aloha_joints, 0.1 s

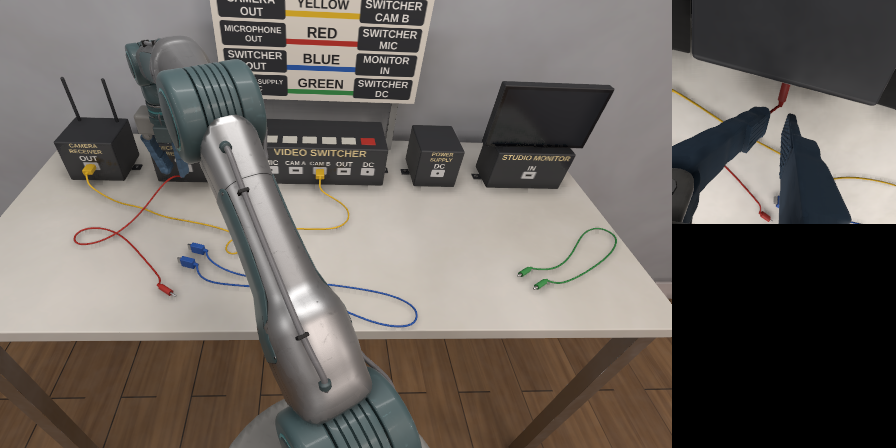R joints -50 48 59 -1 71 -148, 493 537 78, 3 1 -100, 31 -95 0, 19. Torso joints 34. Base. Camera -135 -13 637, 71 19 -68, 31 -95 5
[-0.866, 0.842, 1.026, -0.018, 1.244, -2.587, 0.21, 0.034, 0.000, 0.000, 0.000]

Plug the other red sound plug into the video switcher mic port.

[-0.882, 0.778, 1.151, -0.049, 1.141, -2.496, 0.21, 0.034, 0.000, 0.000, 0.000]
